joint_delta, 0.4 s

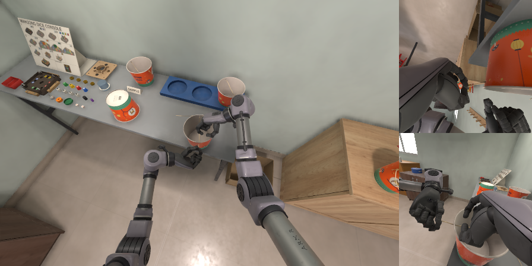R joints 41 -8 67 52 -104 -42, 550 -21 962, -40 33 -85, 33 92 20, 4, tips 16 33 109, 22 60 110, 5 44 74, -11 40 66, -27 37 59. L joints 6 -1 80 -109 79 -52, 486 -10 943, 52 -83 20, 42 46 78, 0, tips 14 -42 108, 21 -49 109, 5 -45 63, -12 -43 56, -28 -40 51. Torso joints 502. Base. Head 0 62. Camera 225 0 1596, 47 0 -88, 0 -100 0

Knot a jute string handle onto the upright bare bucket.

R375564712614527775499t500499500i500501500m500500500r500500500l499500500 L449485663449528820500t502493497i499507495m500500501r500500500l500500500
